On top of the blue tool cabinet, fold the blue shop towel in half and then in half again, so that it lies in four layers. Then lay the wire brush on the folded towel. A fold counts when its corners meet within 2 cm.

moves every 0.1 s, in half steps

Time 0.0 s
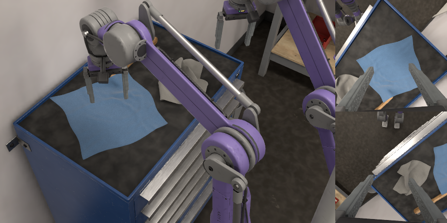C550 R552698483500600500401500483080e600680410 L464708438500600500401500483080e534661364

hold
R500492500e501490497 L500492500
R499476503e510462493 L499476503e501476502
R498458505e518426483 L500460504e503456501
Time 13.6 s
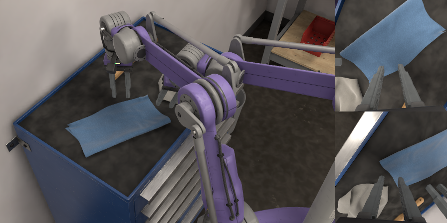C550 R503737458473594519404473495031e603651391 L470736467500599486400500502032e522654388

R516504478523470497500 L546504523506468511500
R516506478523470497500 L546506523506466511500
R516508478523470497497 L546508523506466508500
R516508478525470496500 L547508525506468508500
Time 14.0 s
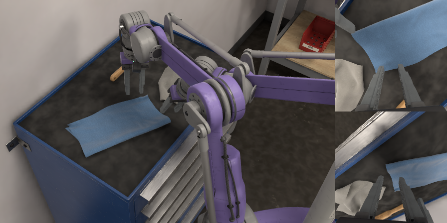C550 R506738453470591528407478472035e609648386 L479737471496599489402494480032e527652387

R514508479524472494500 L544508524506470508500
R513508482521476493500 L538508521506472508500
R510508485518480495500 L531508515506478506500
R507506492 L518506508504488503500
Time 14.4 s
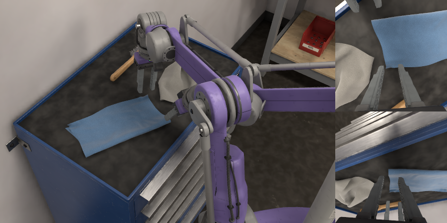C550 R509740449467587537414489449032e614647382 L488739476492599493410489458032e529652386

R503502496502496499500
hold
R498500501500500500500
R496502502 L500502500
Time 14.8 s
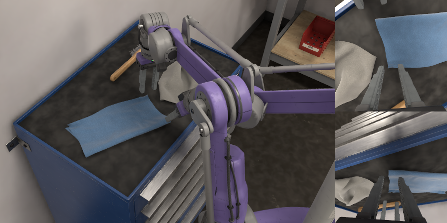C550 R509740448467586538415490448032e614647382 L489739476492599493411490456032e530652386

R488516511501500502500 L497518499497500499500
R476530522503500501500 L495536498
R469538530503500501500 L491544500496500497500
R469538528503500501500 L493542499496500497500
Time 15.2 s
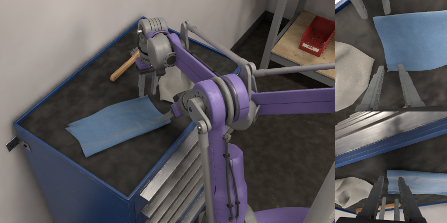C550 R505745453466586539415490448032e608649386 L488745476493599491411490456032e528653389

R481530519 L497534499
R491520509501500502503 L501524497
R496516505 L499518498
R496516502500500500490 L496516497500500500491
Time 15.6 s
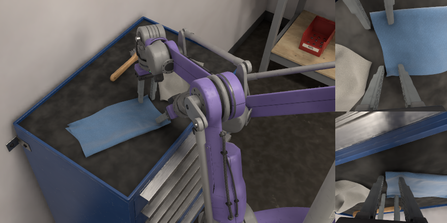C550 R502751455465585540416490447035e603651389 L488751476493599491411490456032e527654391

R493510499 L494510497
R489506497500500500480 L491506496498500501483
R483506493 L487506493
R483506493498500501493 L483506493500498500493
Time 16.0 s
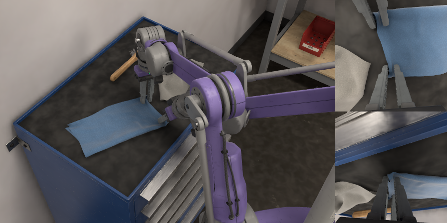C550 R501752455466585540415491448014e601651389 L488752475493599490410490457014e527654392

R483506493 L483506493
R488506495 L484506495498500501495
R491506496 L489506497
R492506498500500500500 L493506499
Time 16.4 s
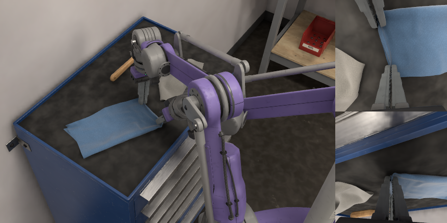C550 R499752454465585540415490448005e600652389 L485752474493599490411489456003e526655391

hold
R495504498 L493502499
R488492495496500502500 L486492496504500498500
R478476489495498503500 L479476491507500492500
